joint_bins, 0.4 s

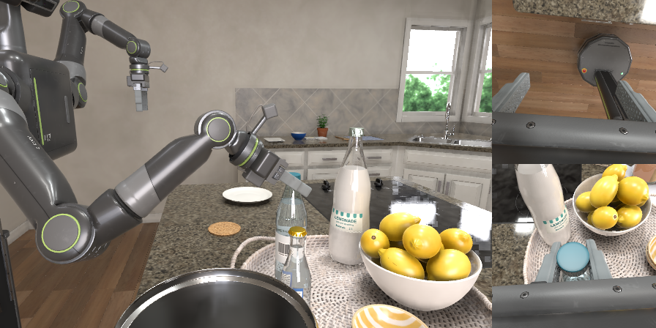R joints 36 27 94 -155 73 7, 716 -319 1134, 82 7 -57, 8 -100 0, 30. L joints 8 145 135 140 -62 29, 311 319 1276, 0 0 -100, 0 -100 0, 110. Torso joints 823. Camera 519 -894 1308, 15 97 -21, 99 -15 0

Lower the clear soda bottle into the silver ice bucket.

129 129 129 129 130 129 1 128 128 128 128 128 128 255 128
